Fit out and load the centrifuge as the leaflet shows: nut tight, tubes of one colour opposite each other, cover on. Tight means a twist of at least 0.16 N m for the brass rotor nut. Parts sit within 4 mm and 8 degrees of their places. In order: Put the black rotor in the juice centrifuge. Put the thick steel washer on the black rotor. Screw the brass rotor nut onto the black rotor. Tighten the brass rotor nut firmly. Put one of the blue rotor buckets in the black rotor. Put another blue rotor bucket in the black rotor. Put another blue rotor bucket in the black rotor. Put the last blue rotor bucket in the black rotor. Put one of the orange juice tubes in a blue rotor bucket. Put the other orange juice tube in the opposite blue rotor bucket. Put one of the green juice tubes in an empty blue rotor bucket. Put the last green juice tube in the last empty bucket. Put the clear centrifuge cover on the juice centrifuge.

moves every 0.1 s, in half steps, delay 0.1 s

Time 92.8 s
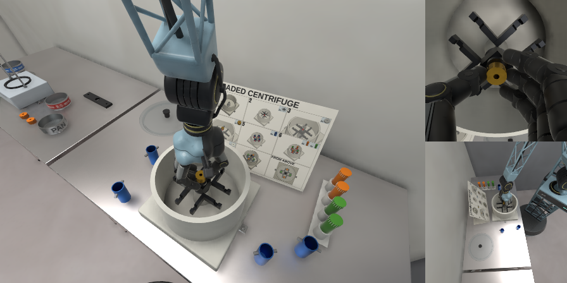C548 R493613327500600500400500490024t500476676i530517677m500523678r470516677e476442276

R498500497500618500500t500510497i500499500r500499500
R499500498500620500500t500511497i500498500r500498500
R496502498499618498500m500490498
R496502498498618501500t500510497
R497502500498618501500t500508498i500501500m500491498r500501500
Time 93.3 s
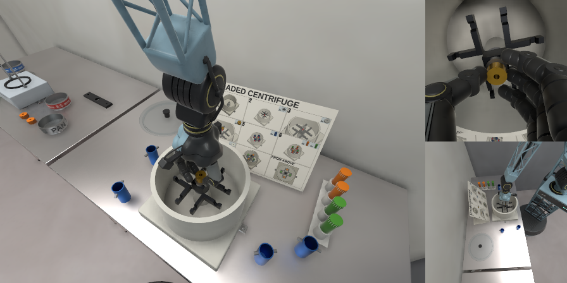C548 R493613327500600500440500580024t500476676i530515677m500523679r470514677e466441282

R497500500500618500500t500507498m500492498
R496500501499618498500t500505499i500503501m500493498r500503501
R496502501500618500500t500504499e449508532
R498502501500618500500
R498502501500618500500t500503499m500494498
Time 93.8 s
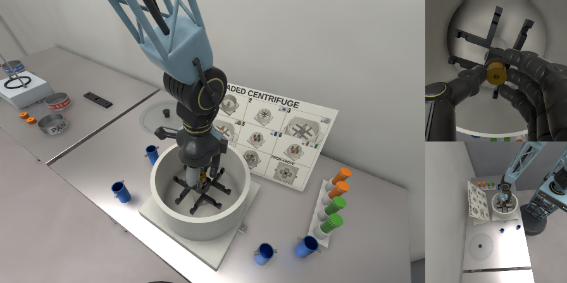C548 R493613327500600500538500593024t500476677i530517678m500523679r470516678e455442288

R498502501500618500500i500501500r500501500
R498502501500618500500
R498500501499616498500
R498500501499614498500t500506498m500493498
R498502501500612500500t500507497i500499499r500499499
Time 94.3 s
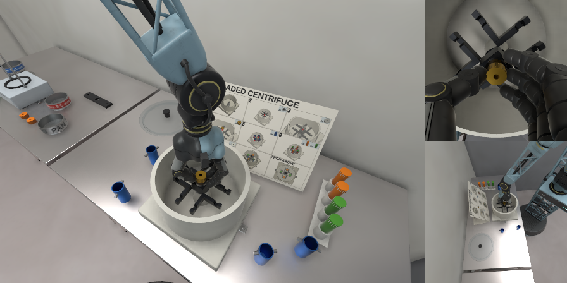C548 R493613327500600500599500516025t500475677i530518678m500523679r470517678e444444295

R500502500500610500500
R500500500500608500500t500507498m500492498
R500500500500608500500t500510498i500498500m500491498r500498500
R500500500500606500500t500512496i500497499m500489497r500497499
R500500500500606500500
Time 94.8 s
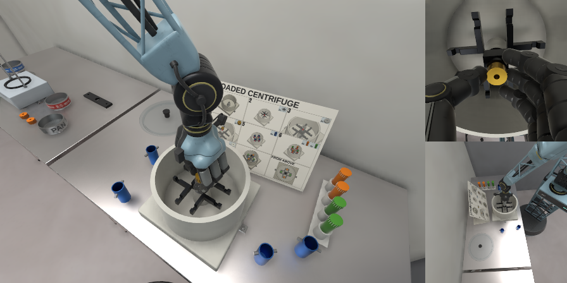C548 R493613327500600500569500428024t500476676i530516677m500524679r470516677e432449302

R500500500499604498500t500510497i500499500m500491498r500499500
R500500497499604498500t500507498i500501501r500501501e445536533
R500500497500592500500m500492498
R499500498500558500500t500506498i500502501r500502501
R499500498500522500500t500505498m500493498
